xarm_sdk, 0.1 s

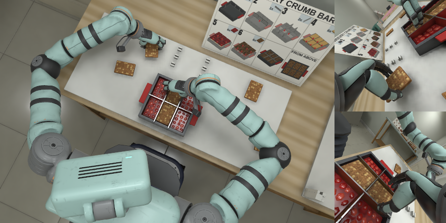R 430 1 77, 1 0 -100, -1 100 0, 54, tips 13 6 105, 18 73 105, 3 72 105. L 562 159 59, 0 0 -100, -38 93 0, 46, tips 13 -10 105, 18 -68 105, 4 -69 105. Base. Camera 181 -77 1112, 16 7 -98, 41 -91 0
right.set_servo_cartesian([430.2, 0.9, 76.9, -180.0, 0.8, -179.5])
right.set_gripper_position(565)
right.move_thumb(12.9, 6.4, 104.5)
right.move_index(17.8, 72.7, 105.4)
right.move_middle(3.5, 72.5, 105.1)
left.set_servo_cartesian([561.9, 158.8, 58.5, -179.9, 0.2, -157.8])
left.set_gripper_position(485)
left.move_thumb(12.7, -10.1, 104.6)
left.move_index(18.0, -68.3, 105.4)
left.move_middle(3.7, -69.1, 105.0)
base.move(0.0, 0.0, 0.0)

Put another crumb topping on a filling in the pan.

right.set_servo_cartesian([441.5, -21.0, 85.5, -180.0, 0.9, -179.6])
right.set_gripper_position(605)
right.move_thumb(12.9, 4.0, 104.5)
right.move_index(17.8, 74.6, 105.4)
right.move_middle(3.5, 73.6, 105.1)
left.set_servo_cartesian([515.4, 138.4, 83.0, -180.4, 0.1, -162.3])
left.set_gripper_position(327)
left.move_thumb(13.7, -24.1, 102.6)
left.move_index(17.0, -58.3, 104.4)
left.move_middle(3.7, -63.1, 104.0)
